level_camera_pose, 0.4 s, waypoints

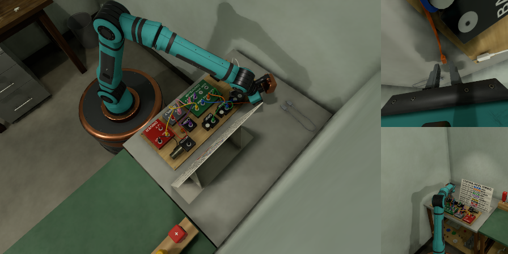R 263 995 610, 49 86 11, -22 0 98, 22. Camera 1019, -6 90 43, 100 7 0
R566749402549586511478500598022

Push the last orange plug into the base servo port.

R566753403549586510479500598022
